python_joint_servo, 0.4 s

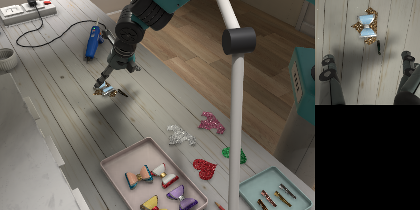R joints 77 57 81 19 23 127, 69 -642 100, -24 -35 -91, -82 57 0, 106, tips 0 -64 122, 19 86 108, 0 63 123, -19 80 114. Camera 794 -364 668, -73 -15 -67, -20 98 1
arm.servo_j([1.346, 0.999, 1.418, 0.339, 0.397, 2.213])
arm.gripper.move(0.106)
arm.move_thumb(0.000, -0.064, 0.122)
arm.move_index(0.019, 0.086, 0.108)
arm.move_middle(0.000, 0.063, 0.123)
arm.move_ring(-0.019, 0.080, 0.114)

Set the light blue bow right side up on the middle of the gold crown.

finish()
